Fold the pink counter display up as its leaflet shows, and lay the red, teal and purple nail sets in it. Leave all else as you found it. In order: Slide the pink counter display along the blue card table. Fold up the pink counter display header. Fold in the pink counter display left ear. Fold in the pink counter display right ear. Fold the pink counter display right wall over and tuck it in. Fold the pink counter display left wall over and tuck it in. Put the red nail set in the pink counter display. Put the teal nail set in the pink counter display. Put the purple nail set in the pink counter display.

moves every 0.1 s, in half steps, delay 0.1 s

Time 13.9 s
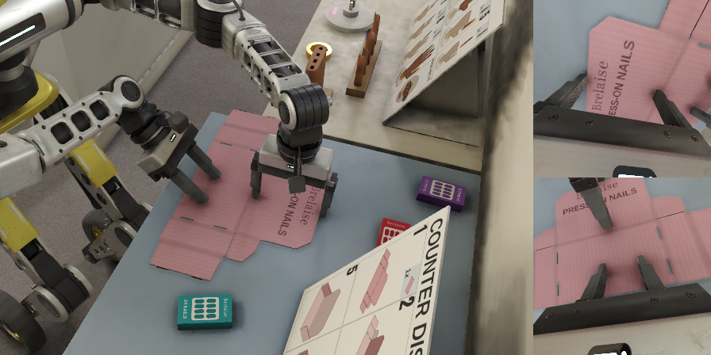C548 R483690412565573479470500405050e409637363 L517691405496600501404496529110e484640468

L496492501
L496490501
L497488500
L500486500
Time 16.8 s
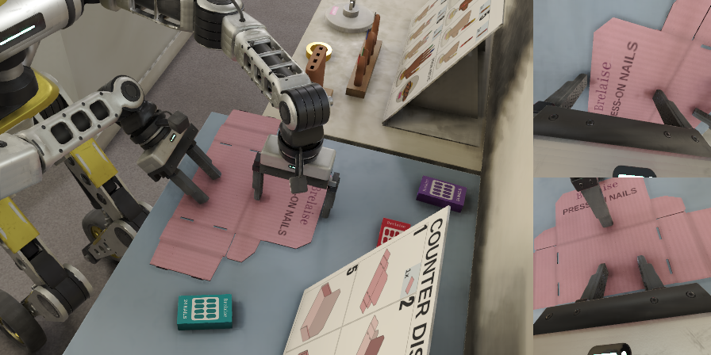C548 R483690412565573479470500405050e409637363 L518691405497600501404497528110e484641467

hold
hold
L500504500
hold
L503506500
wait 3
R497518497 L500504500
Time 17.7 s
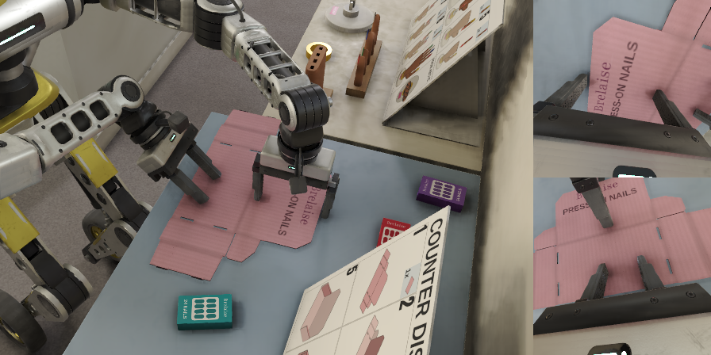C548 R483690412565573479470500405050e409637363 L518692405497600501404497528110e484641467

L497506500
L496506501
L493504501
L493504501
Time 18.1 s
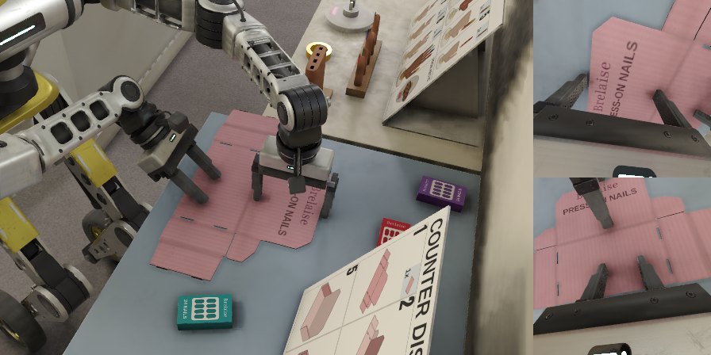C548 R483690412565573479470500405050e409637363 L517692405498600500404498528110e485641469

hold
hold
L496504501
hold
hold
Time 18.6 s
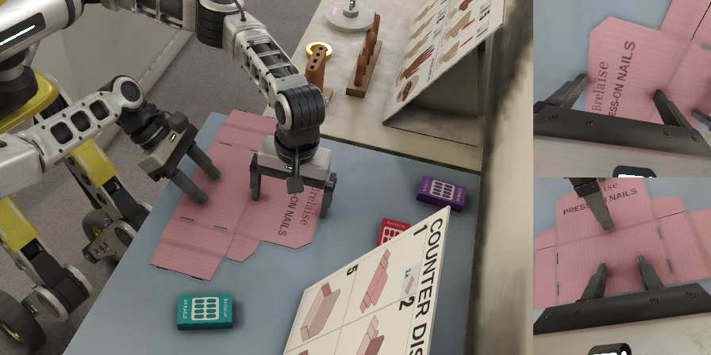C548 R483690412565573479470500405050e409637363 L517692405498600500404498528110e485641469

hold
R497516497
L496504501
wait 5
L496502501
hold
L494500502
hold
L496498501
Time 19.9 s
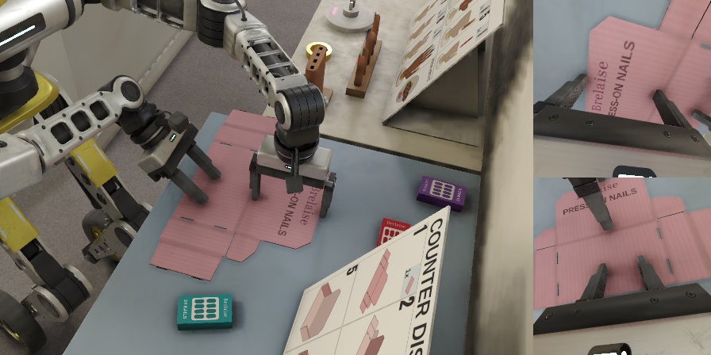C548 R482690412565573480470500405050e409637363 L516692405498600500404498528110e486641470

hold
L494496500
L494496500
L494496500
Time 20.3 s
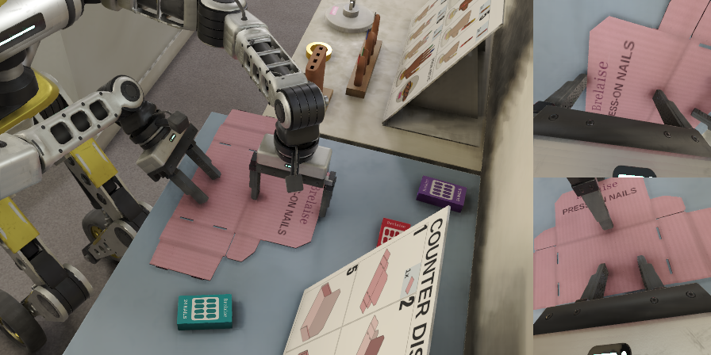C548 R482690412565573480470500405050e409637363 L516691405498600500404498528110e486641470

L494496500
L494496500
hold
hold
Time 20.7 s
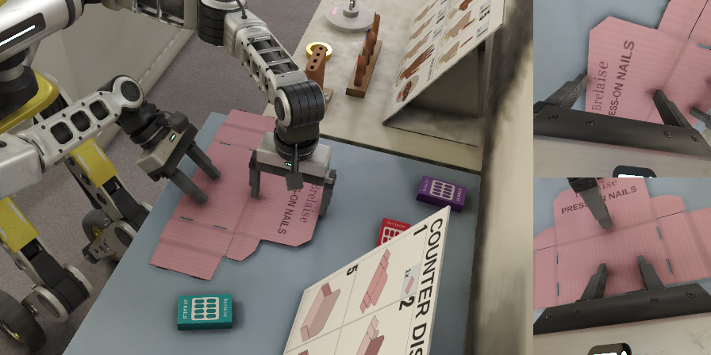C548 R482690412565573480470500405050e409637363 L516690405498600500404498528110e486641470

L494500500
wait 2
L494498500
L494496500501500504500
L494494500
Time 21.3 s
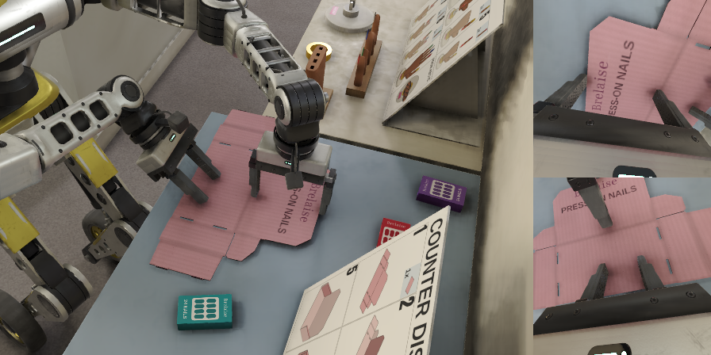C548 R482690412565573480470500405050e409637363 L516689405498600500404498528110e486640469

L494494500
L493492501501502504500
L493490501502502506500
L492490499502500506500
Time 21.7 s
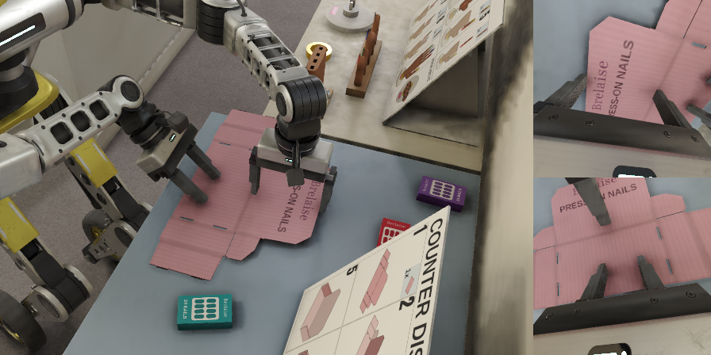C548 R482690412565573480470500405050e409637363 L516688406496600501404496529110e485639469

L492490499502500506500
L490490501
L490490501502500506500
L490488501
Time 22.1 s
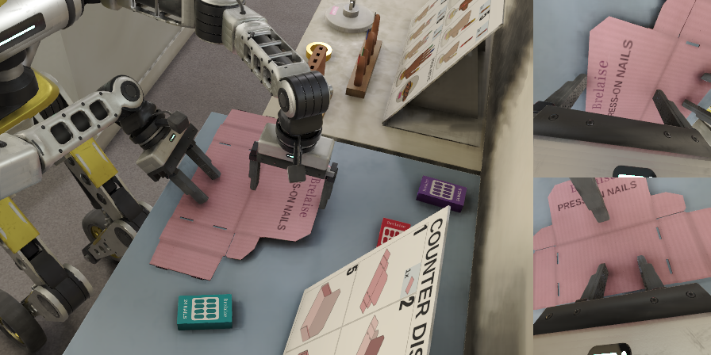C548 R482690412565573480470500405050e409637363 L515685406494600502404494528110e485638468

L496488498501500504500
L497488500501500504500
L494488502501500504500
L494488502501500504500
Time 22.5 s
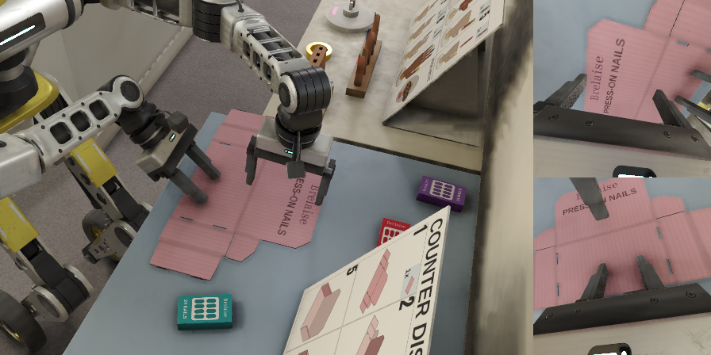C548 R482690412565573480470500405050e409637363 L514682406491600502405491528110e484637467

L494490502501500504500
L493490501
L494490502501500504500
L493490501
